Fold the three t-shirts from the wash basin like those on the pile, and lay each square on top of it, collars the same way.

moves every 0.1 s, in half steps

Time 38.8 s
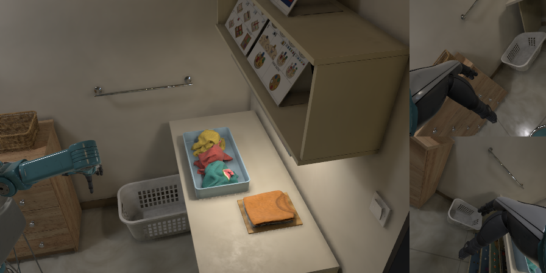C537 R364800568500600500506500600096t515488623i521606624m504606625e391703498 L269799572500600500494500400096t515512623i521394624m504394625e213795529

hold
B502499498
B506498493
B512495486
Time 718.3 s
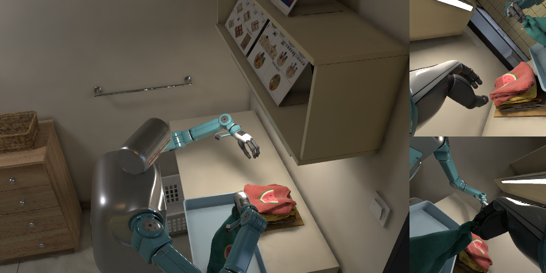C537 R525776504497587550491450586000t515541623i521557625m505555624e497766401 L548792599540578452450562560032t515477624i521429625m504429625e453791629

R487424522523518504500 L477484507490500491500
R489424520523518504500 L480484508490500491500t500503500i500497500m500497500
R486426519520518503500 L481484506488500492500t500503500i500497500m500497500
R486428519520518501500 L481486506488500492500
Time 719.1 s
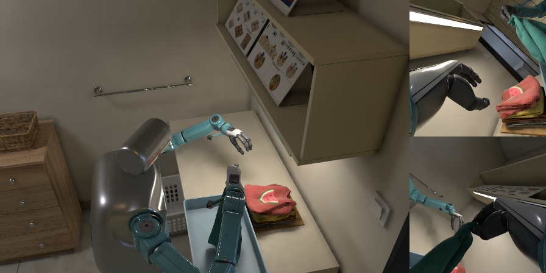C537 R520745514511569571509428569000t515541623i521556625m505556624e496755398 L540785601550564441459577549044t515483624i521424625m504424625e443796631

R487434520518514497500 L477488503488502492500t500502500i500498500m500498500
R489432520518514497500 L477490503488502492500
R490432519516514498500 L480490504488500492500t500502500i500498500m500498500
R490432517516514498500 L480488504489500489500t500502500
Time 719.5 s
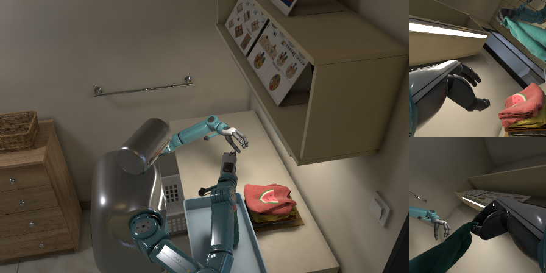C537 R518731518520560577514420558000t514541622i521556625m505556624e497747400 L535783602553556436464583542047t515484624i522422625m504422625e439799630

R492430516518514497500 L483488505489500489500
R494428513516514498500 L484488502490500491500
R497428510512512497500 L484490502488500492500
R496428510509510496500e515468526 L486490503488500492500
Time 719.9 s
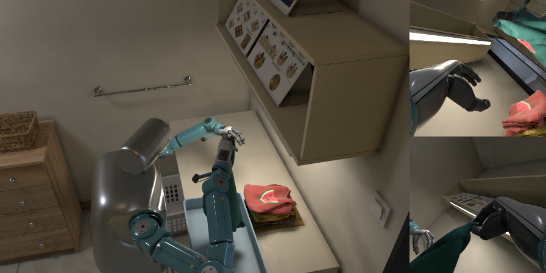C537 R517715521529551581517414548000t514541622i521556625m505555624e501744405 L532780602557547432470589535050t515486624i522421625m504421625e436803628

R496428512509510496500 L486490503487502490500
R497428514509510496500 L486492503489502489500
R499428513511510496500 L486492503490500491500
R496430512511510496500 L486490503490500491500
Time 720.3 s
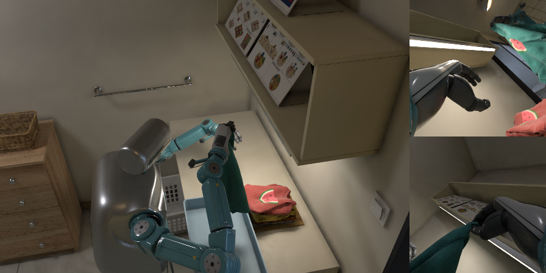C537 R516700524536545582518411541000t514541622i521556625m505555624e504737412 L529777603560537429476593528050t515486624i522421625m504421625e434807626

R496438510509510496500 L488490503490500491500
R497460508 L493494503493500494500
hold
hold
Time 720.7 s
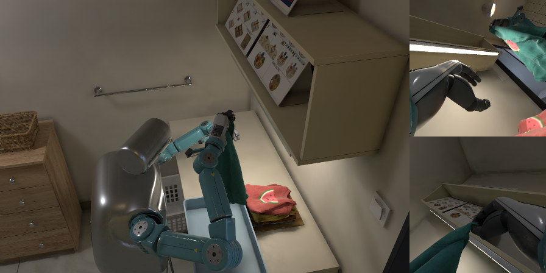C537 R516691526540541582518409537000t514541622i521556625m505555624e506732417 L527776604561531427480595524050t515486624i522421625m504421625e434809624

hold
R500500500
hold
hold
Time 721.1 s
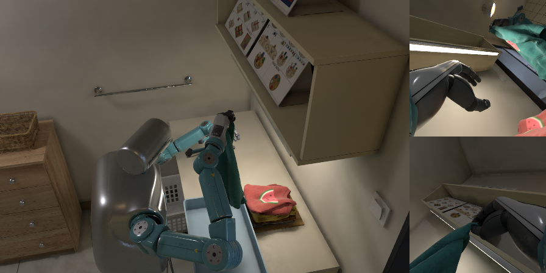C537 R516691526540541582518409537000t514541622i521556625m505555624e506733417 L527776604561531427480595524050t515486624i522421625m504421625e434809624

hold
hold
hold
hold
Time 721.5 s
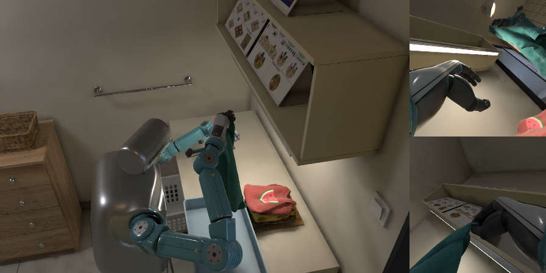C537 R516691526540541582518409537000t514541622i521556625m505555624e506733417 L527776604561531427480595524050t515486624i522421625m504421625e434809624

hold
hold
hold
hold
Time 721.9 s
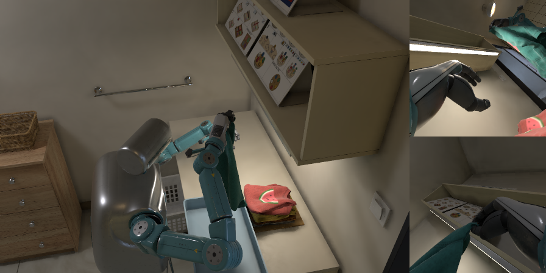C537 R516691526540541582518409537000t514541622i521556625m505555624e506733417 L527776604561531427480595524050t515486624i522421625m504421625e434809624

hold
hold
hold
hold
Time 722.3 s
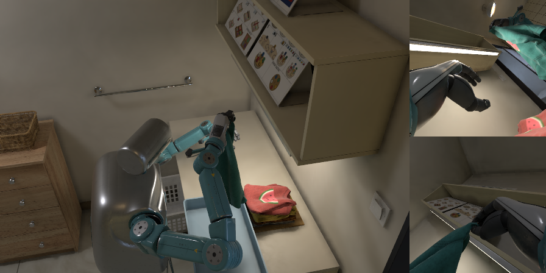C537 R516691526540541582518409537000t514541622i521556625m505555624e506733417 L527776604561531427480595524050t515486624i522421625m504421625e434809624

hold
hold
hold
hold
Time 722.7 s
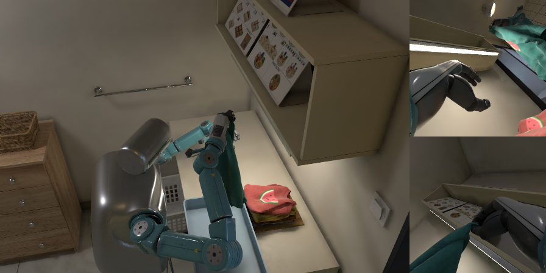C537 R516691526540541582518409537000t514541622i521556625m505555624e506733417 L527776604561531427480595524050t515486624i522421625m504421625e434809624

hold
hold
hold
hold
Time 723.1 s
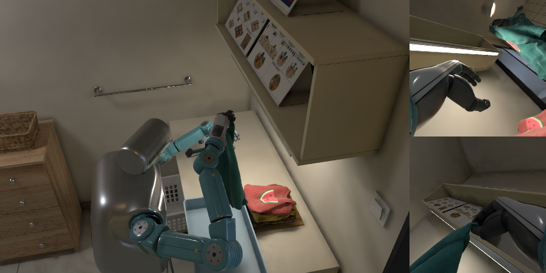C537 R516691526540541582518409537000t514541622i521556625m505555624e506733417 L527776604561531427480595524050t515486624i522421625m504421625e434809624

hold
hold
hold
hold
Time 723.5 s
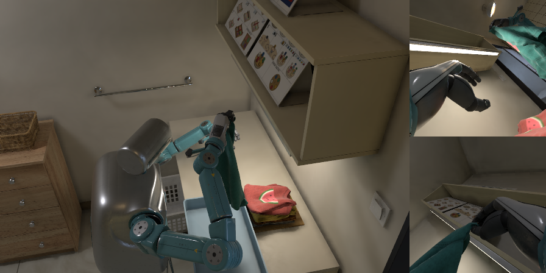C537 R516691526540541582518409537000t514541622i521556625m505555624e506733417 L527776604561531427480595524050t515486624i522421625m504421625e434809624

hold
hold
hold
hold
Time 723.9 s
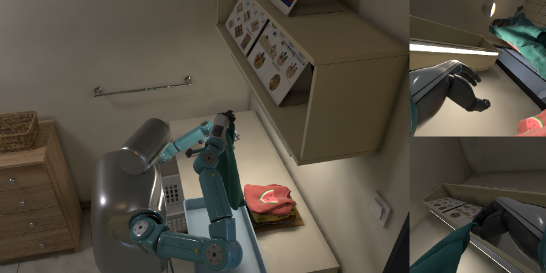C537 R516691526540541582518409537000t514541622i521556625m505555624e506733417 L527776604561531427480595524050t515486624i522421625m504421625e434809624

hold
hold
hold
hold
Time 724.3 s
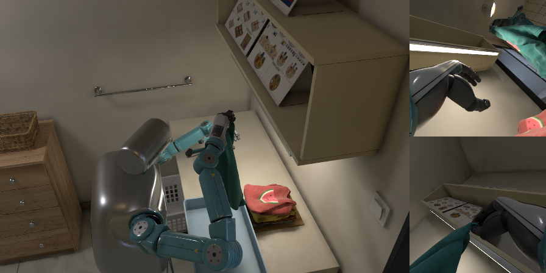C537 R516691526540541582518409537000t514541622i521556625m505555624e506733417 L527776604561531427480595524050t515486624i522421625m504421625e434809624

hold
hold
hold
hold
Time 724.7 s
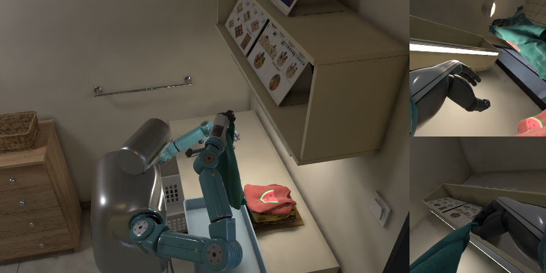C537 R516691526540541582518409537000t514541622i521556625m505555624e506733417 L527776604561531427480595524050t515486624i522421625m504421625e434809624

hold
hold
hold
hold
R500500500500496500500 L496490491503504490500t500501500i500499500m500499500
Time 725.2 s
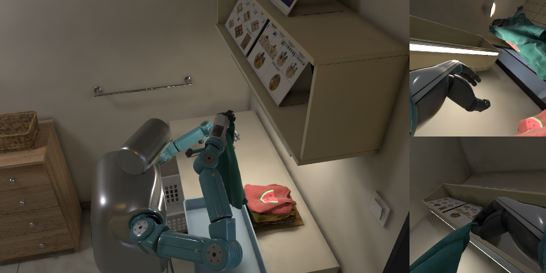C537 R516691526540541582518409537000t514541622i521556625m505555624e506733417 L527776604561531427480595524050t515486624i522421625m504421625e434809624

R500502500500492500500 L491478482505508481500t500502500i500498500m500498500
R500504500500492500500e496504491 L488472477508508477500
R500504500502492499500 L488474477508508477500i500498500m500498500e516498496
R500504500502490499500 L488474475508510477500
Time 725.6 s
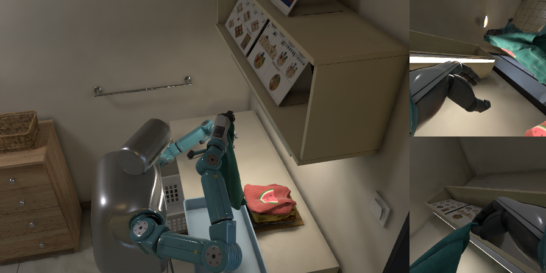C537 R516692526536541584516409538000t514541622i521556625m505555624e505733415 L526771600561526425493596528053t515487624i522420625m504419625e437809622

R500504500500490500500 L486474476507510475500t500502500i500498500
R500504500500492500500 L486476476507510475500m500499500
R500504500500492500500 L487476477506510478500m500498500
R498506501500490500500 L489474478506510478500
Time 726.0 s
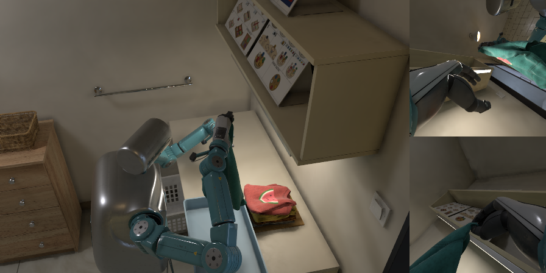C537 R515693526530540586513409538000t514541622i521556625m505555624e505735414 L522765594560519422514593534056t515489624i522418625m504418625e441809620

R500506500500490500500 L489476478508510477500t501502500i500498500
R500504500500492500500 L487474479508510477500m500499500
R501504502500492500500 L487474479508510477500m500499500
R498504501500490500500 L487472477507510475500t500501500
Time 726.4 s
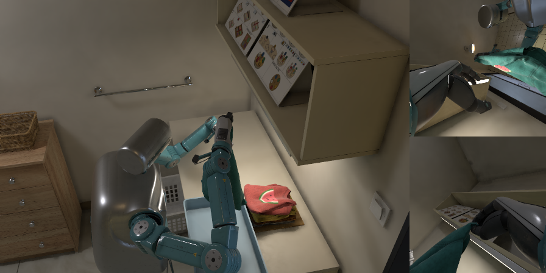C537 R515694526525540588511409539000t514541622i521556625m505555624e505736413 L520760590557515419529588537059t515490624i522416625m504416625e446808619

R500506500500490500500 L488472475506510476500t500502500i499499500m500498500
R500504500500492500500 L490472474506508478500
R501504502500492500500 L490472474508508477500i500498500m500498500e523486499
R499504503500490500500 L490472474508510477500
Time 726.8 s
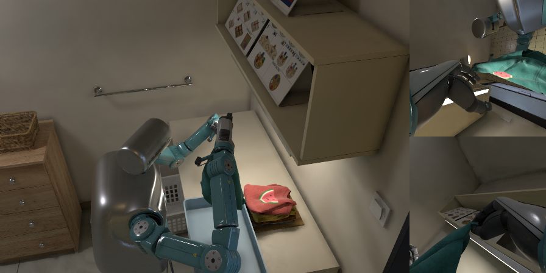C537 R515695527519540590508409540000t514541622i521556625m505555624e505736413 L517754584553509416548578539062t515492624i521415625m504414625e452806617

R500504500500490500500 L490474474507510475500t500502500i500498500m500498500
R500504500500492500500 L489476472507510475500m500499500
R500504500500492500500 L487478468508510477500i500498500m500498500
R498504501500490500500 L489478468508508477500m500499500
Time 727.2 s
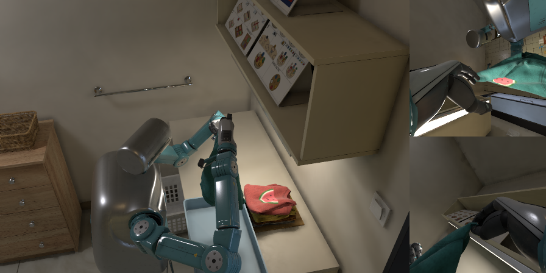C537 R514696527514541590506409540000t515541622i521556625m505555624e505737413 L515749579549505413562568539065t515493624i521413625m504413625e458804616

R498504501500490500500 L489478468506508478500t500502500m500498500
R500504500500492500500 L492478469506510478500i500499500
R501506502500492500500 L491478467508510477500t500502500i500498500
R501504502500490500500 L491478467507510475500
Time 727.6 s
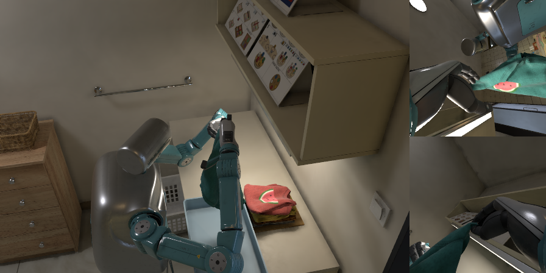C537 R514697527507541591503409541000t515541622i521556625m505555624e508741415 L512744571543502410576553538069t515495624i521411625m504411625e464801613

R500504500500490500500 L491478467507510475500t500502500m500499500
R498504501500490500500 L490478470508508477500
R498504501500492500500 L488478470508508477500i500499500m500498500
R499504503500492500500 L487478468508510477500t500501500e525478492
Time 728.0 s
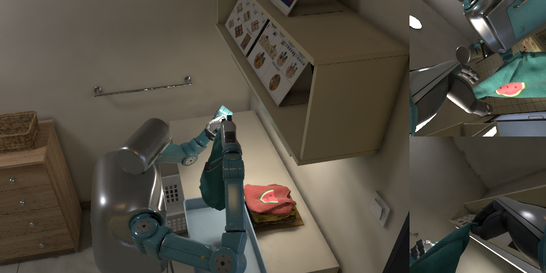C537 R514698527501541591500409541000t515541622i521556625m505555624e510746418 L510739565538500407586537535071t515497624i521410625m504410625e470797610

R499506503500490500500 L489478468506510478500t500502500i500498500m500498500
R500506500500490500500 L489478468506510476500
R500504500500490500500 L489478468507508475500t500502500i500498500m500498500
R500504500500490500500 L489478468508508477500
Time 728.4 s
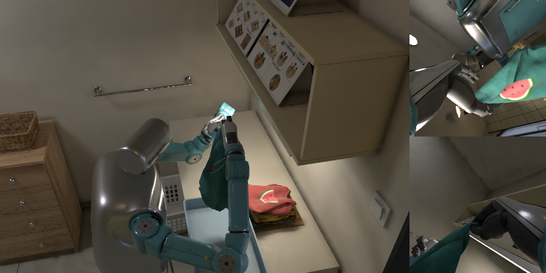C537 R513699527495541591497409541000t515541623i521556625m505555624e513751422 L507734558531499405593520530075t515498624i521408625m504408625e476792608

R499504503500490500500 L489478468508510477500i500498500m500498500
R501506502501492502500e504510511 L489478468508510477500t500501500i500499500
R500504500501492502500 L488478470506508478500
L491486482503504486500
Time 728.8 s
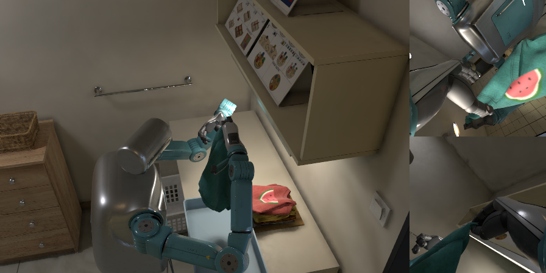C537 R513700527489540591495408540000t515541623i521556625m505555624e514753425 L505730551525500403597503525077t515499624i521407625m504407625e481786604

L497494493
L500498500500500500500
L500500500
hold
R500500500
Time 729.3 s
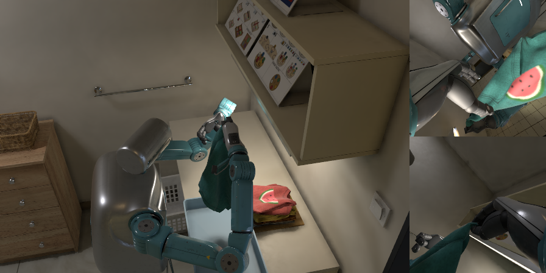C537 R513700527488540591495409540000t515541623i521556625m505555624e514754425 L504729550524500403597500524078t515499624i521407625m504407625e482785603

hold
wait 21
R496500500499492498500 L499502498500502500500t500499500i500501500m500501500
R494500500499486498500 L498504494500504500500
R494502500500484500500 L497504493500506500500m500502500
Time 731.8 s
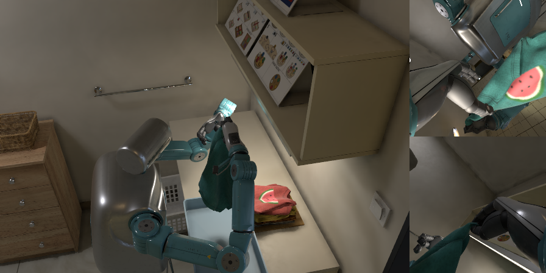C537 R512700527484541590492409540000t515541623i521556625m505555624e515755428 L504729549523500403597500523077t515499624i521408625m504407625e482785603

R493502499500484500500 L495504493500506500500t500498500i500502500
R491500499500484500500 L495504493500506500500t500495500i500503500
R491500499500484500500m500496499 L495504493t500499500i500501500
R491500499500482500500 L497504493500504500500t500499500i500501500m500502500
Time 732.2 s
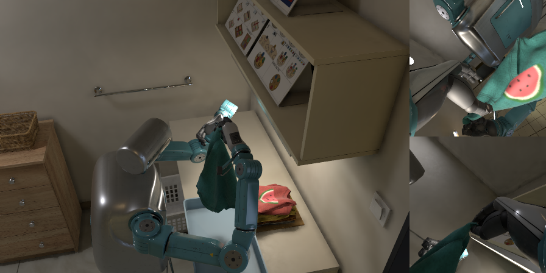C537 R510700527475541588488409539000t515541623i521556625m505555624e517758433 L503730548519500402598500519072t515496624i521410625m504408625e482786602

R493500499500482500500 L497504493502506499500i500501500
R493500499500484500500 L495504493502506499500
R491502499500484500500 L495502493500504500500t500499500i500502500m500502500
R491502499500484500500 L497504493500504500500i500501500
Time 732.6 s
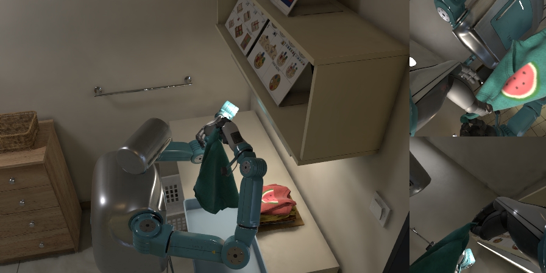C537 R508700527463541584483409537000t515541623i521556625m504554624e518760438 L502731546515500401599500515070t515496624i521411625m504410625e483786600

R493500499500484500500 L497504493500504500500t500498500i500502500m500502500
R493500499498484501500 L497504493500506500500t500495500i500503500
R491500499498482501500 L495504493500506500500t500499500i500501500
R491500499500482500500 L495504493500504500500t500499500i500501500m500501500
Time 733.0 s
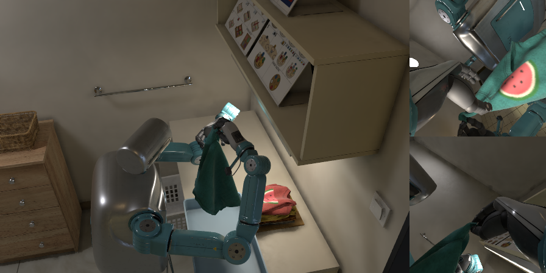C537 R506700526453541578479409535000t515541623i521556625m504554624e519760444 L501732545512500401599500512065t515493624i521413625m504412625e483786599

R493500499500484500500i499488495 L495504493500504500500t500499500i500501500
R494500500500484500500 L497504493500506500500t500499500m500502500e500500506
R493500499500484500500e503506535 L497504493500506500500t500499500m500502500
R492500501500484500500 L496504495500504500500t500496500i500503500
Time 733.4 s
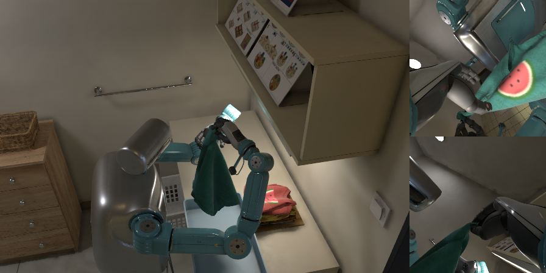C537 R504701526444541572475409532000t515541623i520556625m504554624e519761450 L500733543508500400600500508064t515493624i521414625m504414625e483787599

R492500501500484500500 L496504495500504500500t500499500i500501500
Re498502522
L499500498
hold
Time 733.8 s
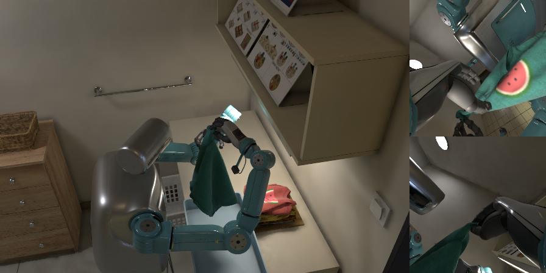C537 R503700526439541568472409530000t515541623i520556625m504554624e519761454 L500733543506500400600500506061t515491624i521415625m504414625e483787598

R500502500
hold
hold
hold
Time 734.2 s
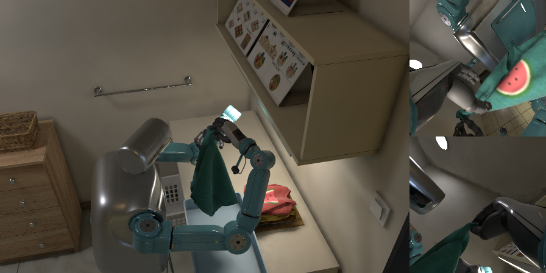C537 R503701526439541568472409530000t515541623i520556625m504554624e519762454 L500733543506500400600500506061t515491624i521415625m504414625e483787598

hold
hold
hold
hold
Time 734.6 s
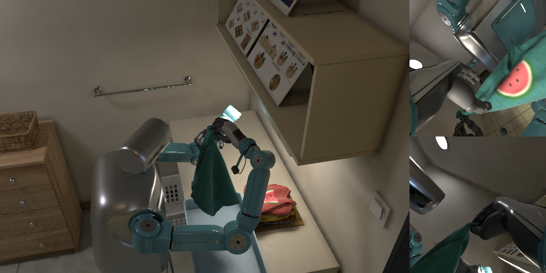C537 R503701526439541568472409530000t515541623i520556625m504554624e519762454 L500733543506500400600500506061t515491624i521415625m504414625e483787598

hold
hold
hold
hold
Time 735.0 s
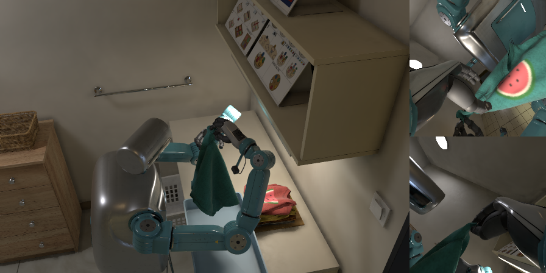C537 R503701526439541568472409530000t515541623i520556625m504554624e519762454 L500733543506500400600500506061t515491624i521415625m504414625e483787598

hold
hold
hold
hold
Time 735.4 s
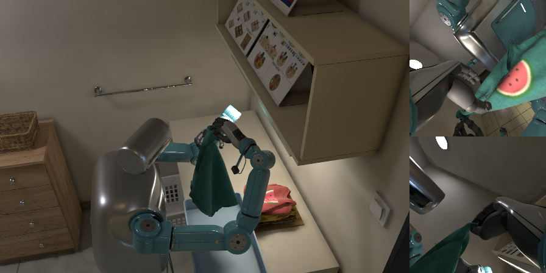C537 R503701526439541568472409530000t515541623i520556625m504554624e519762454 L500733543506500400600500506061t515491624i521415625m504414625e483787598

hold
hold
hold
hold
